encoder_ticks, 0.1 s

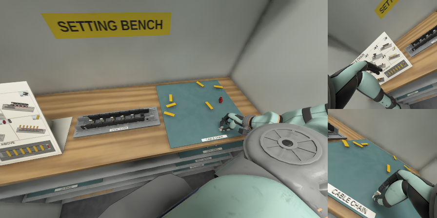R joints 68 130 -129 136 -33 -22 154, 221 -450 39, 10 24 -97, 93 -38 0, 7, tips 13 25 105, 13 53 106, 5 37 63. L joints -19 90 50 142 114 -97 78, 322 340 265, -1 0 -100, -100 -1 1, 81, tips 13 10 103, 18 -89 104, 3 -90 105. Torso joints 278. Base. Head -29 47. Camera 105 -39 540, 53 -33 -78, -48 -87 4
2821,3522,579,3595,1676,1803,3801,7,13,25,105,13,53,106,5,37,63,1834,3075,2613,3659,3345,945,2937,81,13,10,103,18,-89,104,3,-90,105,278,0,0,2048,1718,2583

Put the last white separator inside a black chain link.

2821,3522,579,3595,1676,1803,3801,0,13,31,105,14,47,106,5,36,62,1834,3075,2613,3659,3345,945,2937,81,13,10,103,18,-89,104,3,-90,105,278,0,0,2048,1719,2583
